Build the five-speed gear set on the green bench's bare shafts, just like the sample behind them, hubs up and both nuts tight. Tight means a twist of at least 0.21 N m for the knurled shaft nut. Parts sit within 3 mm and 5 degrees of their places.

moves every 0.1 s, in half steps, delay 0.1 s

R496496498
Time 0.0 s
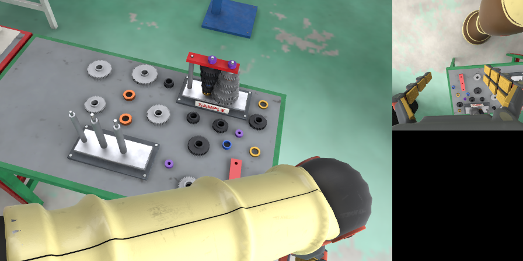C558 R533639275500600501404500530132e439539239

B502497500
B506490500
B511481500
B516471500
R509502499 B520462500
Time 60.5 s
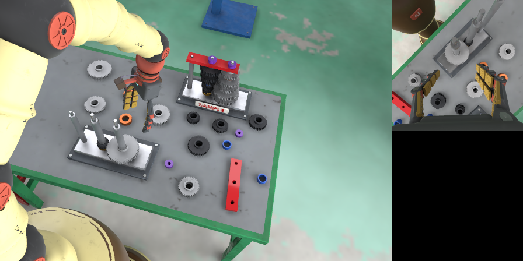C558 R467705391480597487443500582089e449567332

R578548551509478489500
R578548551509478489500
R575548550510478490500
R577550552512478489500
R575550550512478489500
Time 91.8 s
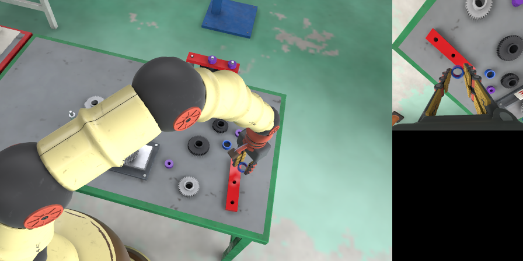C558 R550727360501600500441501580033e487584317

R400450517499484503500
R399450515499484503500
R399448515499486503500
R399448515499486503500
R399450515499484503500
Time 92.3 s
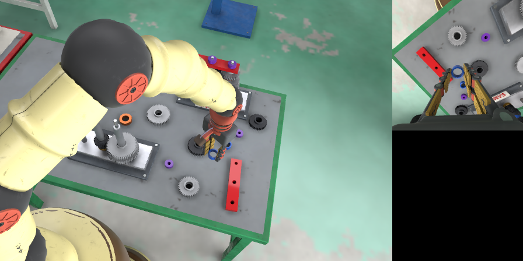C558 R520713366501600500428500570033e465566315

R400450517499484503500
R400450517499484503500
R398450517499484503500
R398450517499484503500
R400448517501484502500
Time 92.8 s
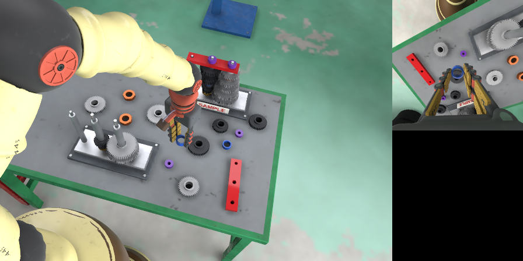C558 R496701370501600500420500559033e450558311

R402448516501486502500
R400450517499486503500
R400452517499484503500
R400456517499484503500
R399464518499484503500
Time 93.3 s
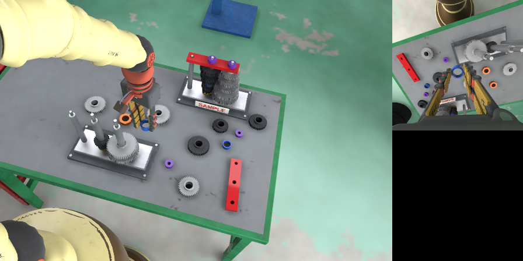C558 R468688375501600500412501547033e435550303

R397472519499484503500
R399482518499484503500
R402490516499484503500
R415496514499486503500
R433498512501490502500
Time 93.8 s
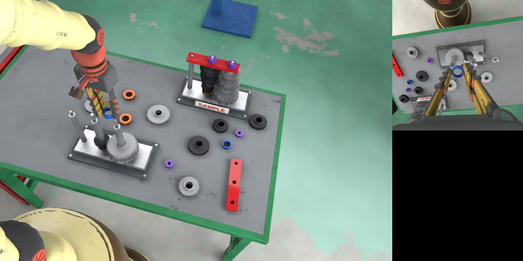C558 R438682381501600500405501532033e424548301

R455498509502492503500
R473498504
R490496500
hold
hold
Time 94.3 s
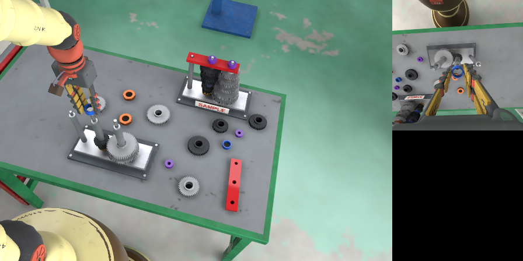C558 R429683383500600500404500528033e422548301

hold
hold
hold
R502498496
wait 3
R502508496
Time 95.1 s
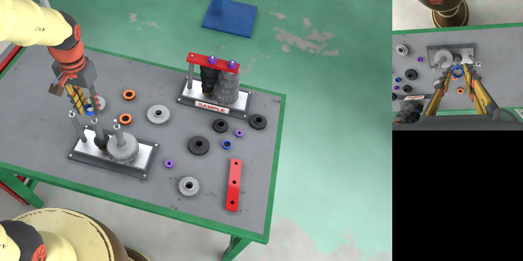C558 R429683383500600500404500528033e422548301

R504522495
R504540495
R502554496
R501562494
R501564494
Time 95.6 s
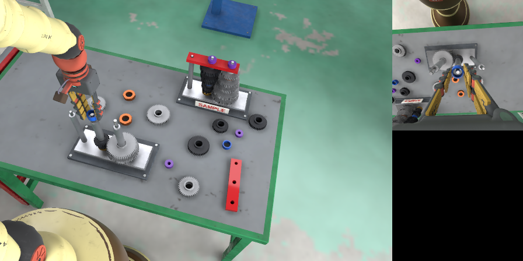C558 R429692382500600500404500528033e423551306

R501572497
R502584496
R502584496500498500500
R502574496
R502550496
